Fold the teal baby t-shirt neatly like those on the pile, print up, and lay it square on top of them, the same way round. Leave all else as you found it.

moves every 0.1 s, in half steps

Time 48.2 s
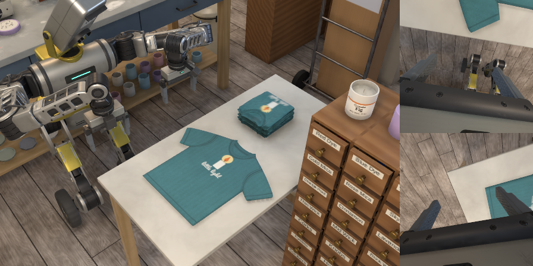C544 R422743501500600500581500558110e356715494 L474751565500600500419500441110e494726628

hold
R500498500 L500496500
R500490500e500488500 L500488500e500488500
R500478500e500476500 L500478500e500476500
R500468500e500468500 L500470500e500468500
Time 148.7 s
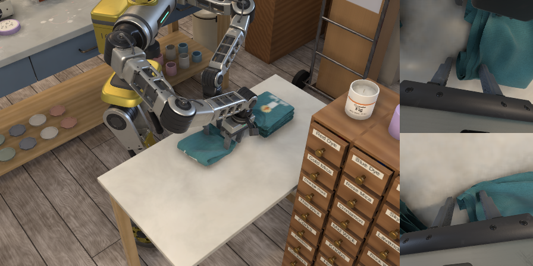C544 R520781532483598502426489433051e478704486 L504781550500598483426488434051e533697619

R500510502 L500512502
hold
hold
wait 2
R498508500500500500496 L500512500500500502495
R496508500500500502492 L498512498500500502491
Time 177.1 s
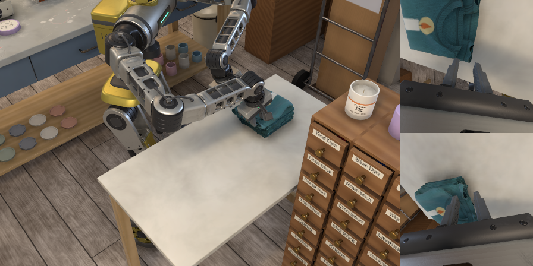C544 R542754534516595527425529441029e472696480 L523754559527595512425529441029e533682617

R494468497491496511500 L498474496489498511500
R496470498491498511500 L496474498489498509500
R498472496491498509500 L496474498489498509500
R498474498493498507500 L498474496491500507500
R500482498495500506500 L498482496495500506500
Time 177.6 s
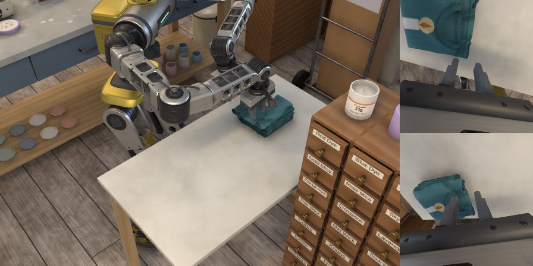C544 R541745533506598519424517437032e477691483 L522747558519598502424516437032e536680623

L500492498498500502504
R500500500
L500500500500500500497
hold
hold
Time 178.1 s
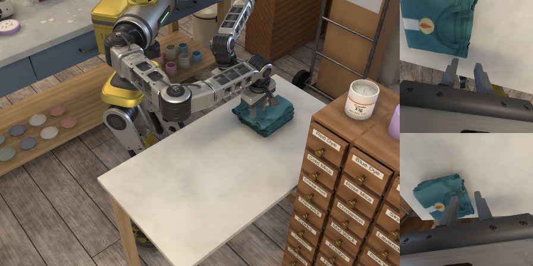C544 R541745533505598518424516437032e478690483 L522746558518598501424515437033e536679624

R500500502 L500502502
R503504506498498500500 L504506502500498500500
R509510513498494500500 L510510505500496502500
R514516518498494502500 L513512509500494502500
R518518522498492502504 L515514512500492502504
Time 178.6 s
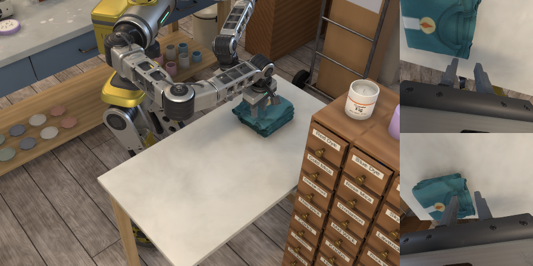C544 R543747535504598517426514434032e481691486 L524748559517599502425514435033e536680625

R522518524498492500500 L517516510500490502500
R524518525498492500500 L519518510500490502497
R524520525500490500500 L519520512500490502500
R521520526500490500500 L521522514500490502500
R521518526498492500500 L521520512500492500500
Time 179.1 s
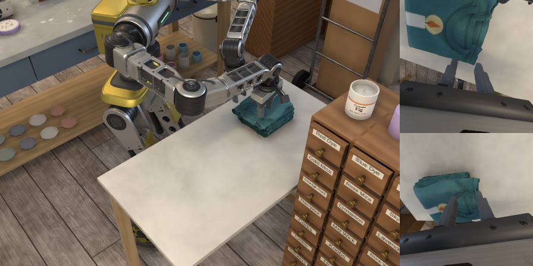C544 R549752542502599516432513428036e488693493 L529753562514599503432512428034e538684629

R522516522498494500500 L519516510500492500500
R518514518498494500503 L513512507500494502500
R515512514498494500500 L510510505500496502500
R507508509500498500494 L506506505
hold
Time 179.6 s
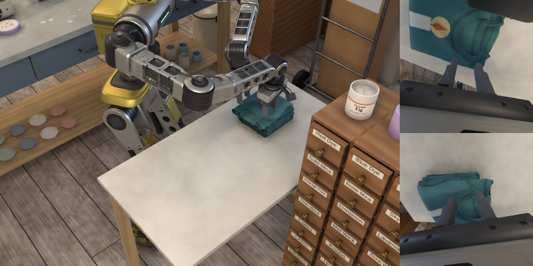C544 R553756547501599514436512424039e493695499 L532756564513599504435512425034e538685631

R500500500500500498500
hold
hold
hold
R498506500 L498504498
R498512498 L498510498
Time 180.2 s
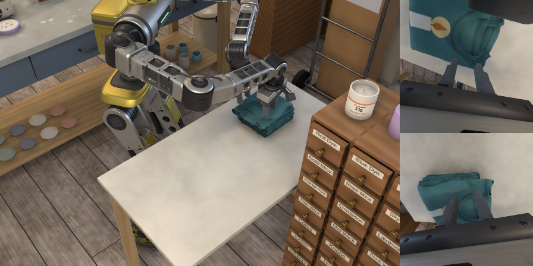C544 R553756547502599515436512424033e492695499 L532756564514599504435512425034e538686631

R498518498 L498516500
R500518498 L498520500
R498520498 L498522498
R498520498 L496522498
R498522498 L496522498
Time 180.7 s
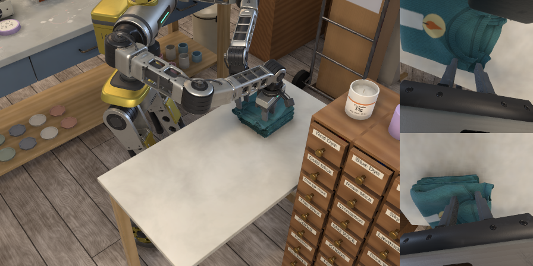C544 R553761546502599515436512424033e492698499 L531762564514599504435512425034e538689630

R500522498 L496522500
R498518498 L496518500
R498514500500500500497 L498512500500500500495
R498510498500500500506 L498506500
R498504498500500500492 L498502498498500500496
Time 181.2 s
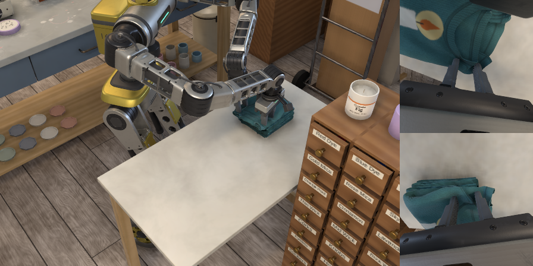C544 R552766546502599515436513424033e491700499 L531766563514599504435512425029e538691629

R498502498
R498502498500500502490 L498502498500500500495
R498502498 L498502496
R496502498500500500490 L498502496500500500496
R496502496500500500493 L498502498
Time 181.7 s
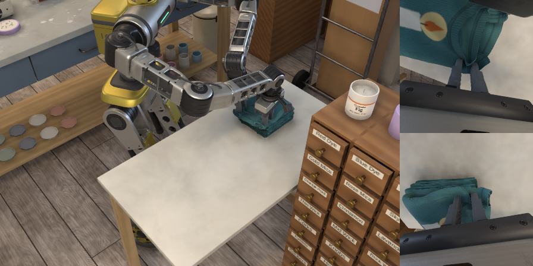C544 R552766546502599515436513424020e491700498 L530766563514599504435512425017e537691628

R498500496500500500493 L498502498500500502495
R498500498 L498502498
R498500498500500500496 L498502498500500500496
L496502498
R498500498500500500497 L498502498500500500497
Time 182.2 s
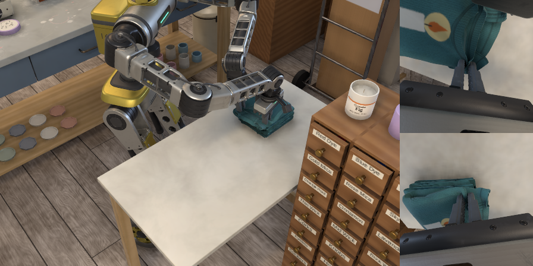C544 R551766545502599515436513424009e491700498 L530766562514599504435512425010e537691628

R498500498 L498502498
R498502496
R498502496 L498502498
hold
R498502498
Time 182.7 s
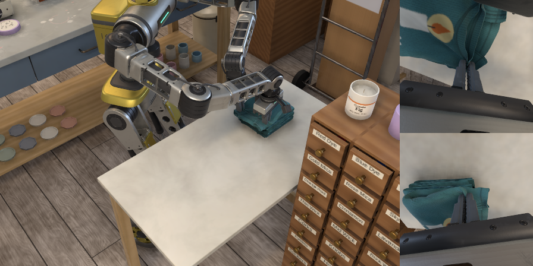C544 R551765544502599515436513424004e490700497 L529766562514599504435512425005e537691627

L500502498
hold
hold
R500496500 L500496500
R502490502 L500490502500500500500
